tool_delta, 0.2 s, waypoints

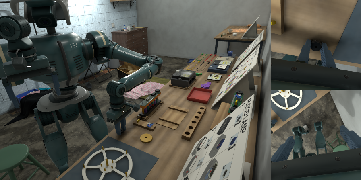R -322 245 495, 0 100 0, -80 0 -59, 110. L -97 514 651, 0 100 0, -55 0 -83, 25. Base. Camera 1328, -3 44 90, 100 6 0

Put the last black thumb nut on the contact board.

R500500500 L500500494500500500475 B500500500
